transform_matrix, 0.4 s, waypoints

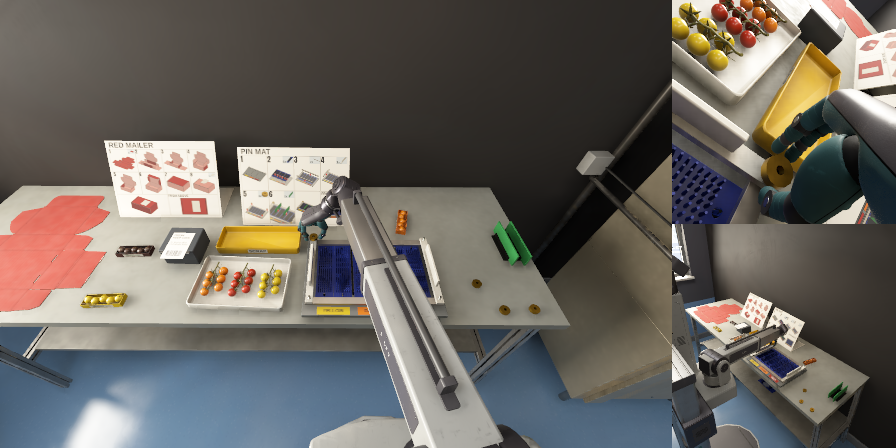R 711 270 72, 0 0 -100, -2 100 0, 33, tips 15 24 122, 24 71 123, 6 72 123, -8 32 79, -17 28 71. Base. Head 1 46. Camera 35 174 832, 70 2 -72, 3 -100 0
matrix: -1.000 -0.017 -0.001 0.711 -0.017 1.000 0.000 0.270 0.001 0.000 -1.000 0.072; gripper: 0.033; thumb: 0.015 0.024 0.122; index: 0.024 0.071 0.123; middle: 0.006 0.072 0.123; ring: -0.008 0.032 0.079; little: -0.017 0.028 0.071
base: 0.000 0.000 0.000
head: 0.025 0.800

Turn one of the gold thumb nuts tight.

matrix: -1.000 -0.016 -0.001 0.700 -0.016 1.000 0.000 0.284 0.001 0.000 -1.000 0.072; middle: 0.006 0.071 0.123; ring: -0.008 0.031 0.078; little: -0.016 0.029 0.071
head: 0.027 0.800
